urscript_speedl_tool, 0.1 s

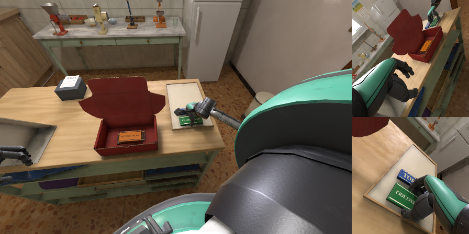R 87 548 448, 0 100 2, -16 -2 99, 52, tips 15 12 124, 21 78 126, 4 79 125, -13 78 122, -28 75 109. L -437 394 129, 6 99 12, -45 14 -88, 36, tips 15 -22 124, 24 -72 126, 6 -72 125, -10 -40 66, -21 -39 60. Base. Head -35 48. Camera 1391, 2 77 64, 100 -2 0

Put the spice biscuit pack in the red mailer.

speedl(in_tool([0.004, 0.001, -0.003, 0.00, 0.00, 0.00]), a=5) # right
rq_move(160) # right
set_thumb([0.000, 0.000, 0.000]) # right
set_index([0.001, -0.010, -0.005]) # right
set_middle([0.000, 0.000, 0.000]) # right
set_ring([0.000, -0.012, 0.000]) # right
set_little([0.000, 0.000, 0.000]) # right
speedl(in_tool([0.000, 0.000, 0.000, 0.00, 0.00, 0.00]), a=5) # left
rq_move(158) # left
set_thumb([0.000, 0.000, 0.000]) # left
set_index([0.000, 0.000, 0.000]) # left
set_middle([0.000, 0.000, 0.000]) # left
set_ring([0.000, 0.000, 0.000]) # left
set_little([0.000, 0.000, 0.000]) # left
set_base([0.000, 0.000, 0.00])
set_head([0.00, 0.00])
